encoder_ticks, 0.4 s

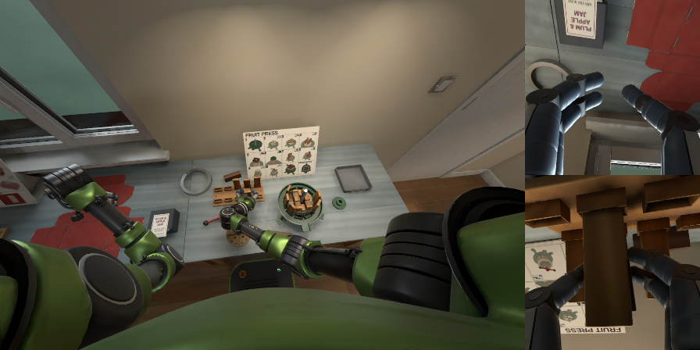R joints -52 12 60 -63 -92 -2, 527 35 77, 83 -5 -55, 6 100 0, 30, tips 0 -24 145, 12 23 146, -12 23 147. L joints 42 12 118 -25 -96 -135, 415 564 314, 18 1 -98, -7 100 0, 19, tips 0 19 145, 12 -18 147, -12 -18 147. Torso joints 740. Base. Head -6 59. Camera 101 -4 950, 51 -5 -86, -10 -99 0
1457,2184,2729,1330,1006,2030,30,0,-24,145,12,23,146,-12,23,147,2526,2186,3392,1763,958,515,19,0,19,145,12,-18,147,-12,-18,147,740,0,0,2048,1982,2719

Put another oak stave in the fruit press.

1454,2166,2799,1328,980,1985,13,0,-10,141,12,12,144,-12,12,143,2526,2186,3392,1763,958,515,20,0,19,145,12,-18,147,-12,-17,147,740,0,0,2048,1982,2719
